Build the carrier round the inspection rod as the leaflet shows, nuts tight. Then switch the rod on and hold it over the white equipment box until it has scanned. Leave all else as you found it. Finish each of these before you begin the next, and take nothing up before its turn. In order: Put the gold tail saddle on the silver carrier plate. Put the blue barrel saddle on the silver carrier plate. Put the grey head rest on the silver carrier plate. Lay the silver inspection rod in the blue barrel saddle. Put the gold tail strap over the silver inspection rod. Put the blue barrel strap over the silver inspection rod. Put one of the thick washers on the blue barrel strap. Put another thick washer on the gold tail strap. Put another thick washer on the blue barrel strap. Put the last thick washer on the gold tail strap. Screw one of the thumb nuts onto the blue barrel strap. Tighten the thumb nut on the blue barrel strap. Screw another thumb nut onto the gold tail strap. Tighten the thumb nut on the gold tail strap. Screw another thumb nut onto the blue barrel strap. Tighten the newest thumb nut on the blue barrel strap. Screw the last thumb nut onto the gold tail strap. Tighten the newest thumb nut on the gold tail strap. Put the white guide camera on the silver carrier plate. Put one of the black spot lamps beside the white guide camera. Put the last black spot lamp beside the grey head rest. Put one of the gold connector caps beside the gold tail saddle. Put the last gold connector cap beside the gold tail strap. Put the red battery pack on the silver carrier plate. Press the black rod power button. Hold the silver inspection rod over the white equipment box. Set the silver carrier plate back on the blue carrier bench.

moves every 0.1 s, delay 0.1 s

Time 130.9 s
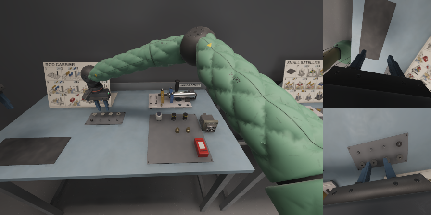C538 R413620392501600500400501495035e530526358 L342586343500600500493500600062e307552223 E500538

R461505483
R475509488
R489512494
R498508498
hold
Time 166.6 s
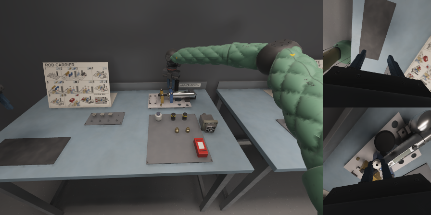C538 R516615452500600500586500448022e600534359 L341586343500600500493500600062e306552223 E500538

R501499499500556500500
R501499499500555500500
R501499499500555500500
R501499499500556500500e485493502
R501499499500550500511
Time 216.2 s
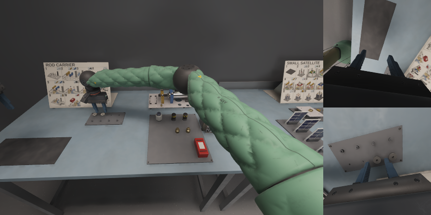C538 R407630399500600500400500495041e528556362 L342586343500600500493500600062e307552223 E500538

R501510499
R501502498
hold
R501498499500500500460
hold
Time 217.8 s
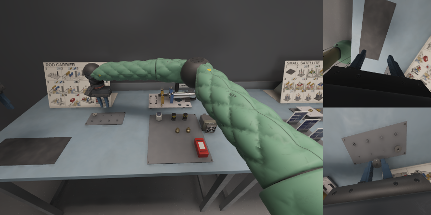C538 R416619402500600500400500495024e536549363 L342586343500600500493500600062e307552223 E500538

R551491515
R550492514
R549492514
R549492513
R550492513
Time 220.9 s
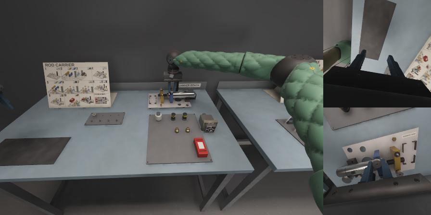C538 R517612434500600500400500495024e616545354 L341586343500600500493500600062e306552223 E500538

R501502499
R501500499
hold
hold
R501500499500522500500
R501500499500545500500
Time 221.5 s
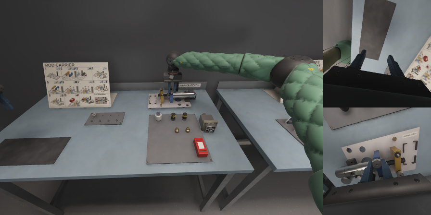C538 R517613434500600500400500495024e616545355 L341586343500600500493500600062e306552223 E500538

R501501499500553501500e493499503
R501501499500553501500
R501501499500554500500
R501501499500554500500
R501501498500554501500e493498503
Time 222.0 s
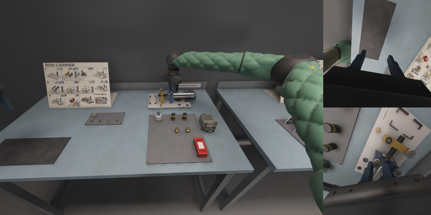C538 R517613434500600500436500577024e616544355 L341586343500600500493500600062e306552223 E500538

R501501498500554501500
R501501498500554500500
R501501498500554500500
R501501498500554500500e492497503
R501501498500554500500
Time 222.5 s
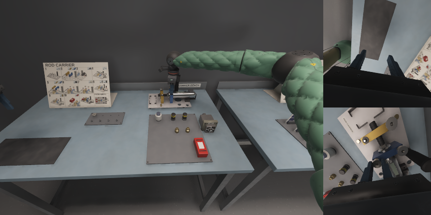C538 R517613434500600500531500595024e616541354 L341586343500600500493500600062e306552223 E500538

R501501498500554500500
R501501498500553500500
R501501498500554500500
R501501498500554500500e491495503
R501501498500554500500
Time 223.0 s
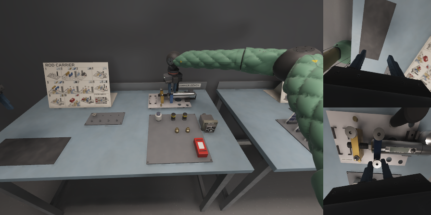C538 R517613434500600500597500524024e615538354 L341586343500600500493500600062e306552223 E500538

R501501498500555500500
R501501499500554500500
R501501499500554500500
R501501499500555500500e490495503
R501501499500555500500
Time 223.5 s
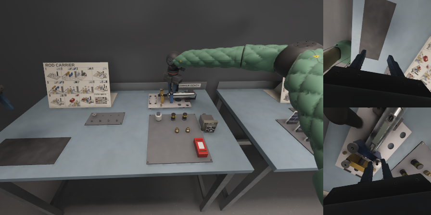C538 R517613434500600500572500431024e614534354 L341586343500600500493500600062e306552223 E500538

R501501499500556500500
R501501499500556500500
R501501499500553500510e489494503
R502501499500531500509
R502501498500505500500
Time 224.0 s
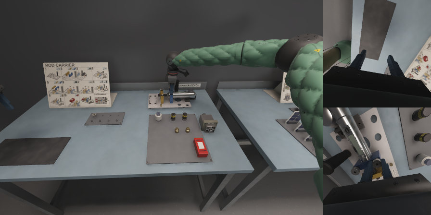C538 R517613434500600500478500402024e612529354 L341586343500600500493500600062e306552223 E500538

R501500499500476500500
R501498499500455500500
R501498498500447500500
R501498498501446501500
R501498499501445500500e496511504
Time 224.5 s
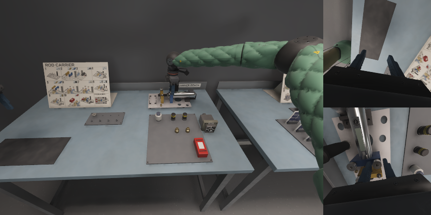C538 R517614433500600500526500403033e613532354 L341586343500600500493500600062e306552223 E500538

R501499499500445500500
R500499499500446500500
R501499499500444500500
R501498499500445500500e494509504
R501499499500445500500
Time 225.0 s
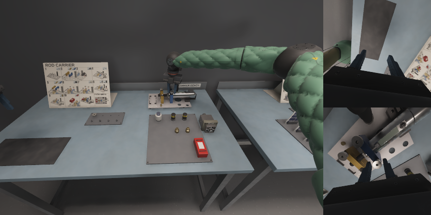C538 R517614434500600500596500474033e614537354 L341586343500600500493500600062e306552223 E500538

R501498499500444500500
R501499499500446500500
R501499499500446500500e495509503
R501499499500444500500
R501498499500444501500
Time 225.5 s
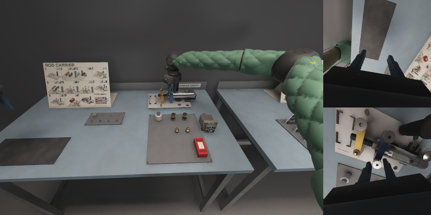C538 R517614434500600500572500569033e615540354 L341586343500600500493500600062e306552223 E500538

R501499499500445501500e495508503
R501499499501446500500
R501498499501445500500
R501498498500445500500
R501499498500445500500
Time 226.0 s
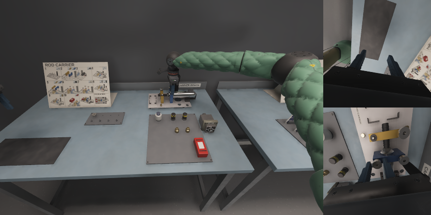C538 R517614434500600500476499597033e616542354 L341586343500600500493500600062e306552223 E500538

R501499499500445500500e493507504
R501498500500445500500
R501498499500444500500
R501499498500445500500
R501499499500445500500e492505504
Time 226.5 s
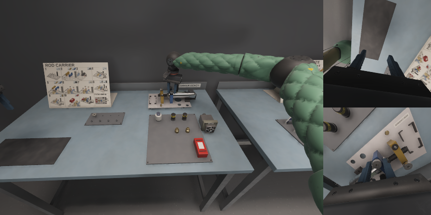C538 R517614434500600500404500528033e616546355 L341586343500600500493500600062e306552223 E500538

R501499499500444500500
R501498499500446500500
R501499499500462500500
R501499499501484500500
R501498499501497500500
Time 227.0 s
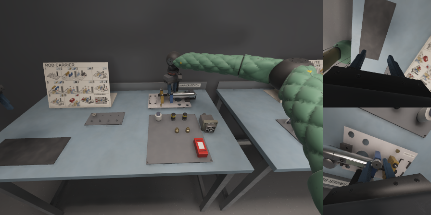C538 R517614434500600500421499439033e616548355 L341586343500600500493500600062e306552223 E500538

R502498499
R501499499500500500467
R501499499500499500500
R501498499500498500500
R501498499500513500500
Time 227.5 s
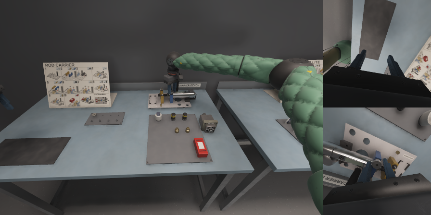C538 R517614434500600500423500436031e616548355 L341586343500600500493500600062e306552223 E500538

R501498498500536500500e493499503
R501498498500550500500
R501498498500553500500
R501498498500553500500e492497503
R501498498500553500500
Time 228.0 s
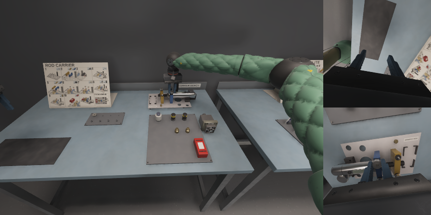C538 R517614433500600500400500495023e616547354 L341586343500600500493500600062e306552222 E500538

R501498498500554500500
R501498499500554500500
R501498499500554501500
R501498499500553501500e491497504
R501498499500554500500
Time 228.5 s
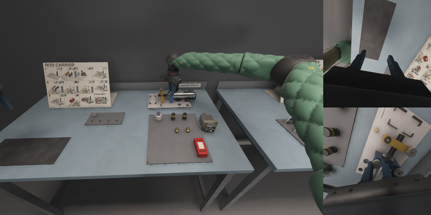C538 R517614434500600500441500581023e616544354 L341586343500600500493500600062e306552222 E500538

R501498499500553500500
R501498499500554500500
R501498499500553500500
R501498499500554500500e493496502
R501499499500553500500
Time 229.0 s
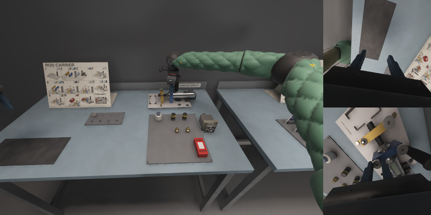C538 R517614434500600500538500592023e616542354 L341586343500600500493500600062e306552223 E500538

R501499499500554500500
R501499499500552500500
R501499499500554500500e491495503
R501499499500554500500
R501499499500554500500
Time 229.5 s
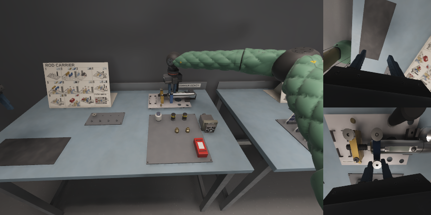C538 R517614434500600500598500518023e615538354 L341586343500600500493500600062e306552223 E500538

R501499499500554500500
R501499499500555500500e490494503
R501499499500555500500
R501499499500556500500
R501499499500556500500
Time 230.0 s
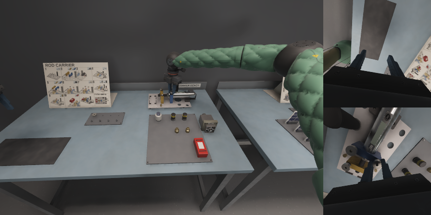C538 R517614434500600500566500425023e613534354 L341586343500600500493500600062e306552223 E500538

R501499499500556500500
R501499499500555500500
R501499499500544500510e490495503
R501499499500520500500
R501499499500493500500
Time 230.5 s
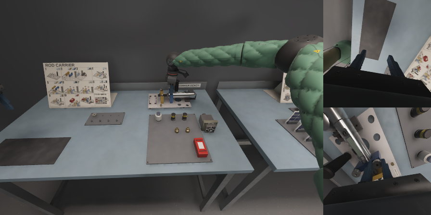C538 R517614434500600500474500403023e612530354 L341586343500600500493500600062e306552223 E500538

R501498499500466500500
R502498498500450500500
R502498498501445500500
R501498499501445500500
R501499499500444500500e495511504
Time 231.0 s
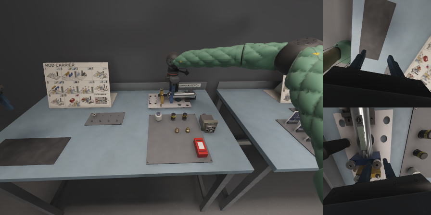C538 R517614433500600500533500406033e613533354 L341586343500600500493500600062e306552223 E500538

R500499499500444500500
R500498499500446500500
R501499499500444500500
R502499499500445500500e494509504
R501499499500444500500
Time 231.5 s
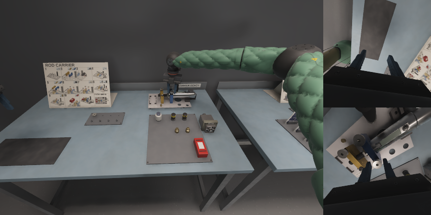C538 R517614434500600500598500481033e614537354 L341586343500600500493500600062e306552223 E500538

R500497499501445500500
R501498499500444500500
R501499498500445500500
R501499499500444500500e495509503
R501499499500445500500
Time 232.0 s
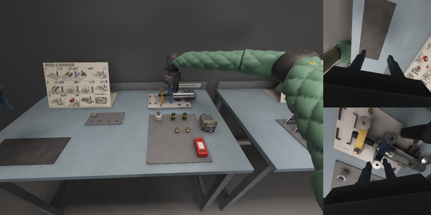C538 R517614433500600500566500575033e615541354 L341586343500600500493500600062e306552223 E500538

R501498499500445500500
R501499499500445500500e495509503
R501498499500445500500
R501499499500444500500
R501499499500445500500e494506503
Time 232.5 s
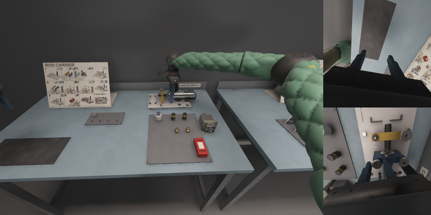C538 R517614434500600500468500595033e616543355 L341586343500600500493500600062e306552223 E500538

R501499499500444500500
R501497499500444500500
R501498499500446500500
R501499499500446500500
R501500498500445500500e494505503
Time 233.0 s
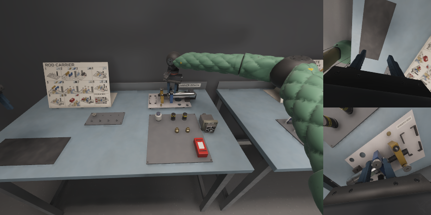C538 R517614434500600500402500520033e616546355 L341586343500600500493500600062e306552223 E500538

R501499499500444500500
R501498499500451500500
R501499498500471500500
R501498499500490500500
hold
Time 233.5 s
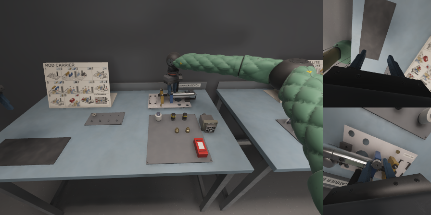C538 R517615433500600500422500438033e617548355 L341586343500600500493500600062e306552223 E500538

hold
R502499499500498500467
R502498499500500500500
R501498499500520500500
R501498499501542500500
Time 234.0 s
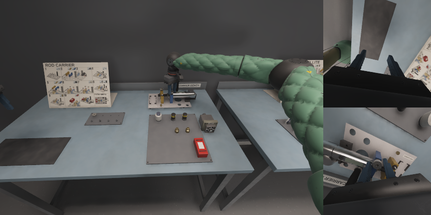C538 R517614434500600500423500436025e616548355 L341586343500600500493500600062e306552223 E500538

R501499499500551500500e491497504
R501499499500552500500
R501499499500553500500
R501499499500554500500
R501499499500554500500
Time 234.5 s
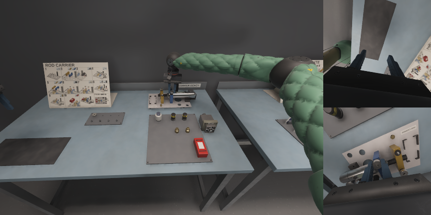C538 R517615434500600500402500520022e616546355 L341586343500600500493500600062e306552223 E500538

R501499499500553500500e492497503
R501499499500553500500
R501499499500553500500
R501499499500554500500
R501499499500553500500e492497503
